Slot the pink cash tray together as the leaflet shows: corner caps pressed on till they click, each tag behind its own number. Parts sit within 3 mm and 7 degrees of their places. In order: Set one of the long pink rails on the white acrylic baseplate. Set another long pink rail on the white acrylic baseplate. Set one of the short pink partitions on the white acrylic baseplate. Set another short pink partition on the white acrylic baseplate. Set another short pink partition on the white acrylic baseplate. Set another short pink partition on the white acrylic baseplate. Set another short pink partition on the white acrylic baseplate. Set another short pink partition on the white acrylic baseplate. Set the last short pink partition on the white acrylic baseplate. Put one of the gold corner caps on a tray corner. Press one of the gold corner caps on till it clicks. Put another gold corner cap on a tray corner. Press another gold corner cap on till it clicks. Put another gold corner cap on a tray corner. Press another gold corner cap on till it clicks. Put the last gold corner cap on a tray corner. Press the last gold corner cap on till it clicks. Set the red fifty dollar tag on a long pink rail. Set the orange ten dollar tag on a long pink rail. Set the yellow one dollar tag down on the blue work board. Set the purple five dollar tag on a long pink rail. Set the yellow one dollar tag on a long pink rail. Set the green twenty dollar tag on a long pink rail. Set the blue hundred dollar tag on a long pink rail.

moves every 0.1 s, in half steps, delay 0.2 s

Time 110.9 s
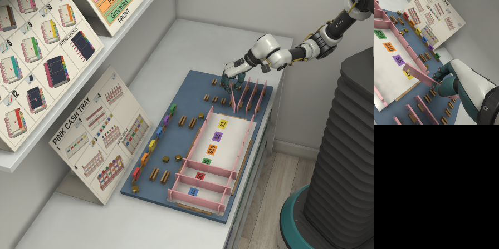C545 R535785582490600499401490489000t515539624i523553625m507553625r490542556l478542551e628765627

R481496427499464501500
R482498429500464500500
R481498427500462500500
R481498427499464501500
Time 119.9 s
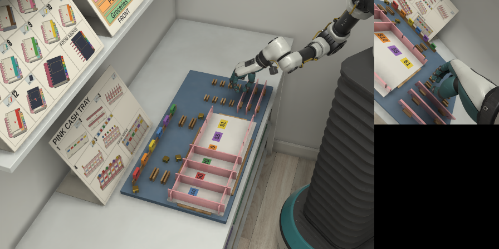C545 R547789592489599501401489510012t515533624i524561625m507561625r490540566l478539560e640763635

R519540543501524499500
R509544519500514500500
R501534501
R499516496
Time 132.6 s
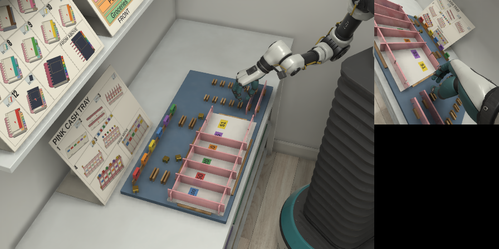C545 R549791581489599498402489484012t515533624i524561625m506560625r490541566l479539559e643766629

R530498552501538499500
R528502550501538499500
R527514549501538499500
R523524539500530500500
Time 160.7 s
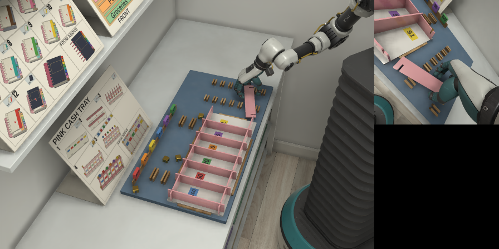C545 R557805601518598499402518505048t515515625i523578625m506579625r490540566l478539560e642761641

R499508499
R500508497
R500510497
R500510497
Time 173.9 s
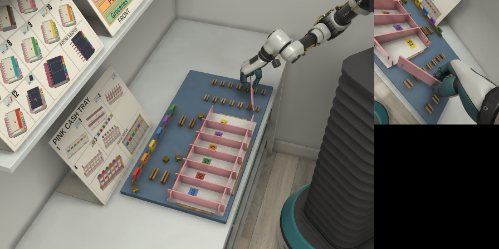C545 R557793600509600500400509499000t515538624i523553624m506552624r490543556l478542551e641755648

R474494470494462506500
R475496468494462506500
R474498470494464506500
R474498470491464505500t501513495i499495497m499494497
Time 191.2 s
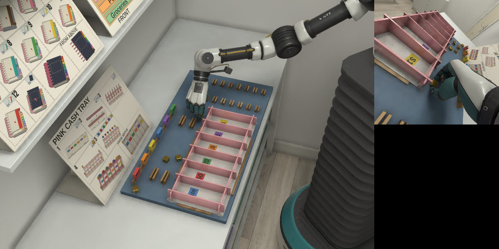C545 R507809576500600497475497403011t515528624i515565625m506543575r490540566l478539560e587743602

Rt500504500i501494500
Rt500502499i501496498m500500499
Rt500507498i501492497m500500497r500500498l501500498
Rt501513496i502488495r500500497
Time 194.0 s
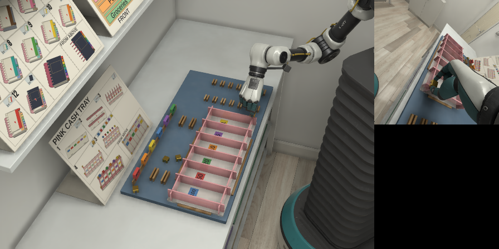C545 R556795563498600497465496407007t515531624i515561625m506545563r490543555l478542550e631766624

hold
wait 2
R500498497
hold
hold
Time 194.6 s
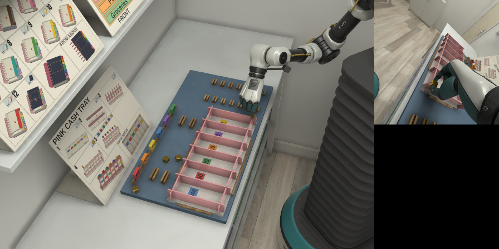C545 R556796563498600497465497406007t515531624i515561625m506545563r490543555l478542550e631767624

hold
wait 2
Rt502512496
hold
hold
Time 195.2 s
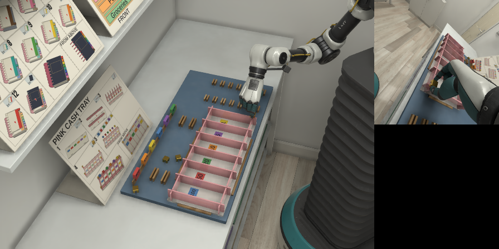C545 R556796563498600497465497406007t515531624i515561625m506545563r490543555l478542550e631767624

R500500497500500497500
R501502499
R501504499
R501506499
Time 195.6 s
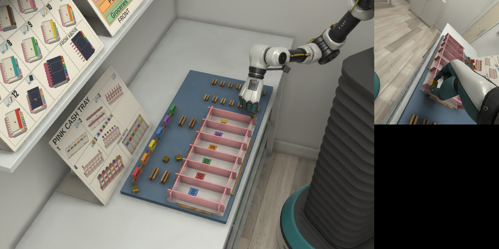C545 R556796563500600497465497406007t516531624i515561625m506545563r490543555l478542550e631767623

R503506497
R503506497
R500506497
R500506497
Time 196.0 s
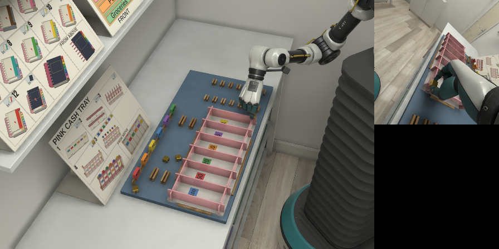C545 R556798563500600497465497406007t516531624i515561625m506545563r490543555l478542550e631767623

R501498499
hold
hold
hold
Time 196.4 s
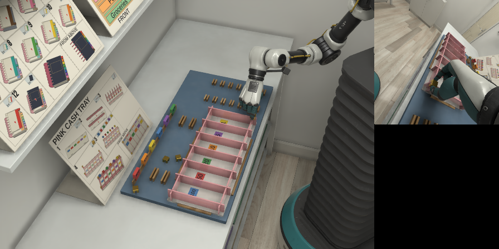C545 R556798563500600497465497406007t516531624i515561625m506545563r490543555l478542550e632767623

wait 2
Rt500509498i501492497
Rt500502499i500498499
Rt500499500i500501500
Rt500497500i499503500
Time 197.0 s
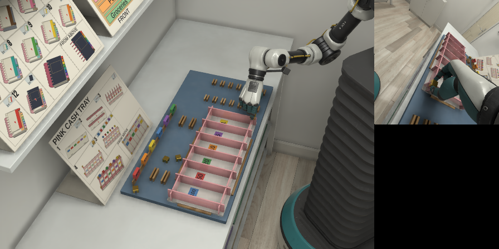C545 R556798563500600497465497406007t516530624i515561625m506545563r490543555l478542550e632767623

Rt500497500i499504500
Ri500503500
Rt501500500
Rt500501500i500501500
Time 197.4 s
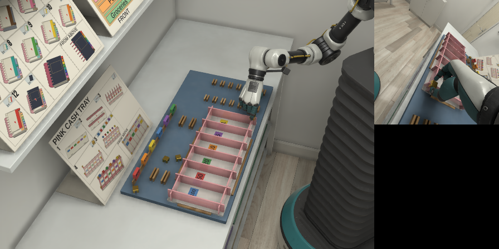C545 R556798563500600497465497406012t515527624i515564625m506545563r490543555l478542550e632767623

R501494499
R501484501t500501500
R504476507i500502500m500500502r500499502l500499501
R509482519t500499500m500499507r500498506l501498505
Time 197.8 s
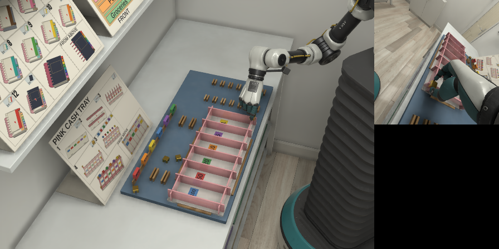C545 R556798563500600497465497406012t516527624i515565625m506545563r490543555l478542550e632767623

R511494526m500499505r500498504l501499504
R508506520m500498505r500498506l500500504
R505512511m500498504r500499505l500499504
R503514503r500499505l501499504
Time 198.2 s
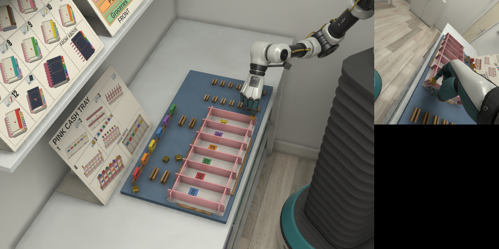C545 R558796568500600497465497406013t515527624i515567625m507544568r490541560l478540555e631764630

R503516500t500500501m500500502r500500502
R500520500m500501502r500500501
R501524501i500501501
hold
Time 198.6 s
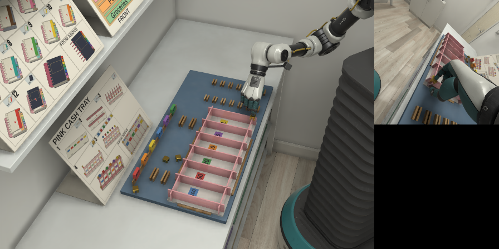C545 R558797568499600496465495406012t515526624i515566624m507542572r490540566l479539559e632763633

Ri499503502m500501501
hold
Ri499504502
hold
R501514504i500506502
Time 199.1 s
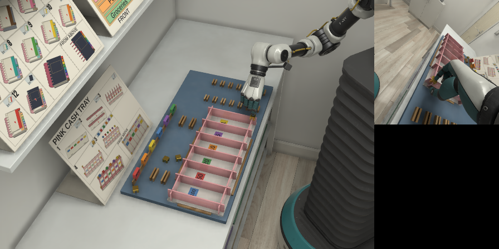C545 R558797568498600494465494407012t515527625i515564625m507543574r490540566l479539559e632763633

R501506504
R501496501i500506502
R499488501504502499500t499498500i499507501
R486488502503508500500
R469492505501518499500t500498500i500500499
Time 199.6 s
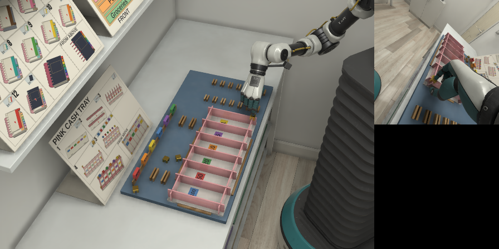C545 R558796569499600496465496406014t515527625i515568626m507543574r490540566l479539559e632763634

R450496511500528500500i500497499
R436498517501534501500i500497499l500500501
R430498519501536501500
R429498518501538501500
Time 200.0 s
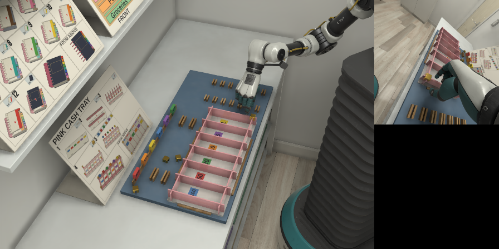C545 R553795570500600497456497410018t515525625i515572626m507543574r490540566l479539559e629762632

R429498518501538501500
R429496518501538501500
R430496519501538501500
R430498519501538501500
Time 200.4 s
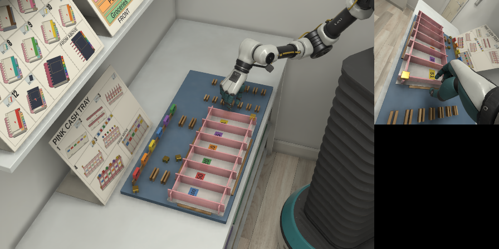C545 R536795575499600497431497427017t515524625i515570626m507543574r490540566l479539560e623763627

R430498519501540501500
R432496518501538501500
R433496517501536501500
R436496517501534501500
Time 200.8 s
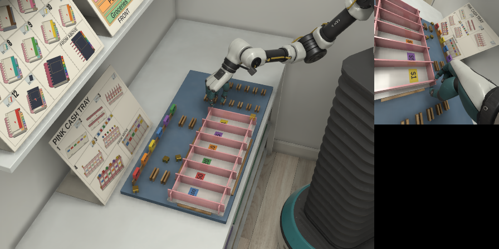C545 R523795579498600498416498446017t515524625i515570626m507543574r490540566l479539560e616762619

R452496513501528501500
R469496508503520503500
R487496504
hold
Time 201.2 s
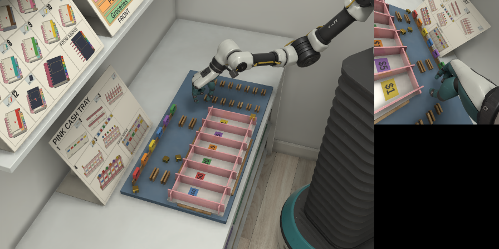C545 R507795583498600499404498472017t515524625i515570626m507543574r490540566l479539560e608760610

R503496500500500500500
hold
hold
hold
B502503498
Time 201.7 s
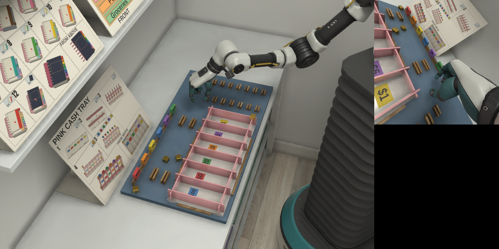C545 R505795584498600500403497476017t515524625i515570626m507543574r490540566l479539560e607760609

B505507495
B509512492
B513517489
B516521486
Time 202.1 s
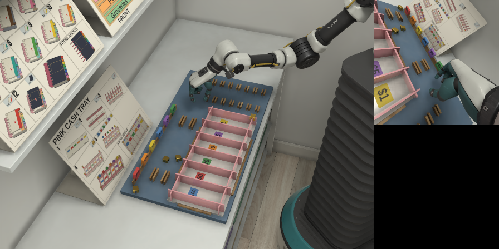C545 R505795584497600499403497477017t515524625i515570626m507543574r490540566l479539560e607760607

B519525483
B523530481
R500498500 B526534478
B529537475
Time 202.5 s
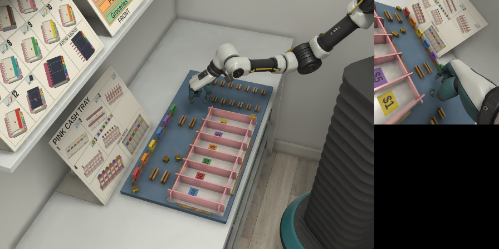C545 R505795578497600500402497481017t515524625i515570626m507543574r490540566l479539560e607760599

B531540473
B534544471
B537547468
B539549466
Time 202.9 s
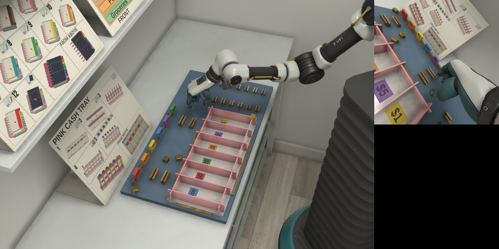C545 R503795571497600500401497489017t515524625i515570626m507543574r490540566l479539560e607760584

B540551466
B542553464
B543554463
B544556462
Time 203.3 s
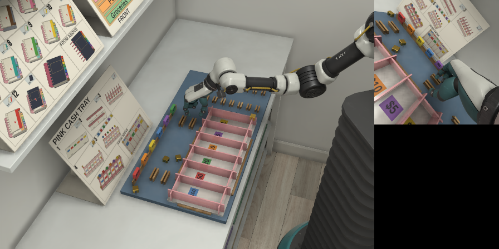C545 R500795561497600500400497499017t515524625i515570626m507543574r490540566l479539560e605760564

B544556462
B545556462
B545556462
B545556462
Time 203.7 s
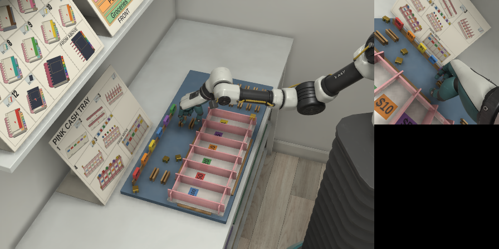C545 R495795551497600501401497511017t515524625i515570626m507543574r490540566l479539560e600760541

B544556462
B543555463
B541553465
B540551466
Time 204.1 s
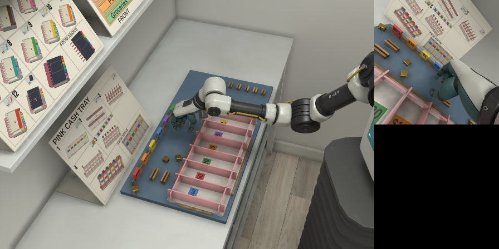C545 R490795542498600501402497521017t515524625i515570626m507543574r490540566l479539560e592760519

B539549466
B537546468
B534544471
B531540473
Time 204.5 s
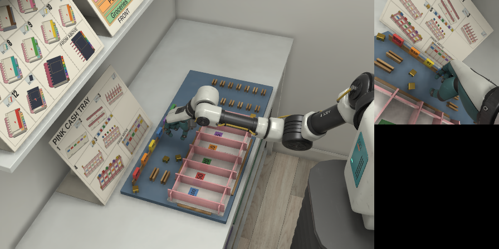C545 R483795533498600501406497533017t515524625i515570626m507543574r490540566l479539560e583760500

B529537475
B526533478
B522529480
B519525483
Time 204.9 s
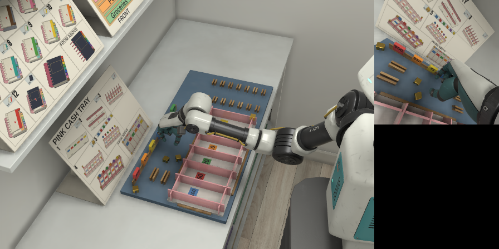C545 R477795527498600501409497541017t515524625i515570626m507543574r490540566l479539560e574760486

B516521486
B512516489
B508511493
B505507496
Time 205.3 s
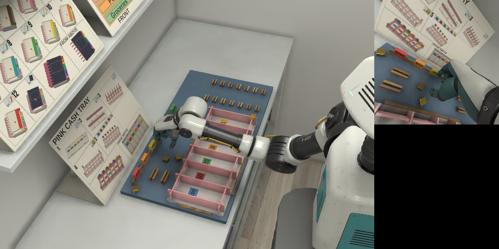C545 R474795524498600501411498545017t515524625i515570626m507543574r490540566l479539560e568760477

hold
hold
R502498496
R503510483500498500500
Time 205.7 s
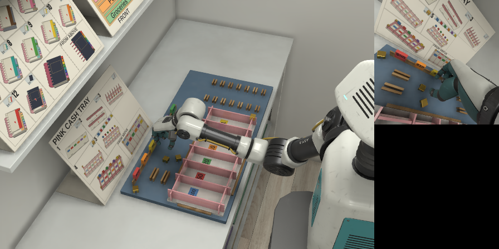C545 R473795523498600501411497546017t515524625i515570626m507543574r490540566l479539560e566760475

R505524473501498501500
R505536479501498501500
R503534489
R502522496
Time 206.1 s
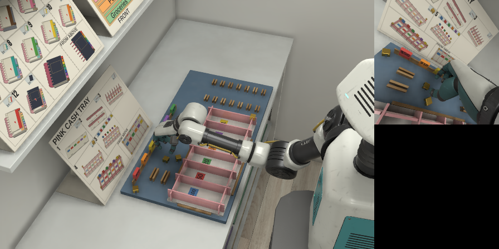C545 R474800520497600502411497545017t515524625i515570626m507543574r490540566l479539560e567761473

R501506499
hold
hold
hold
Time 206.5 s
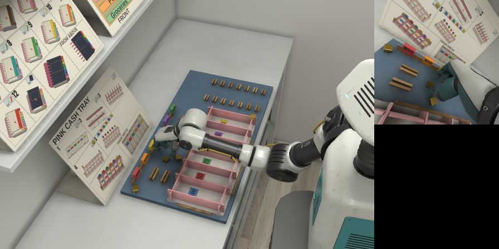C545 R474804519497600502411497545017t515524625i515570626m507543574r490540566l479539560e568762471

hold
R501508499
R501518499
R500522497
R500518497
R500510497
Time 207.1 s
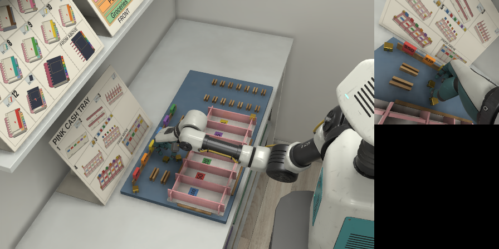C545 R474806519497600501411497545017t515524625i515570626m507543574r490540566l479539560e568763470

hold
hold
Rt500506500i500494500
hold
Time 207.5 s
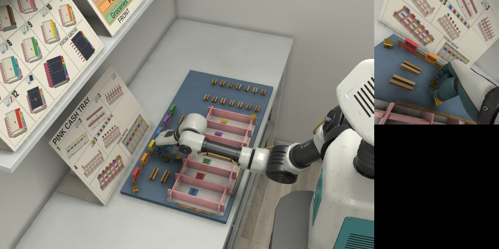C545 R474809519497600502411497545017t515524625i515570626m507543574r490540566l479539560e567763470

Rt500506500i501494500
Rt500505500i501494500
Rt500505500i501494500
Rt500504499i500496499
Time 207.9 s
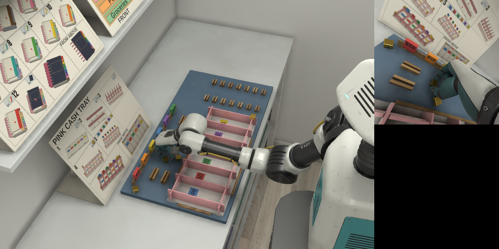C545 R474809519497600502411497545008t515530625i515564626m507543574r490540566l479539560e567763470

Rt501509497i501491497m500500498r500500498l500500498
Rt501513495i502487495m500500497r500500497l501500497
Rm500500497r500500497
Rt501515496i502486496m500500497r500500497l501501497
Rm500500497r500500497
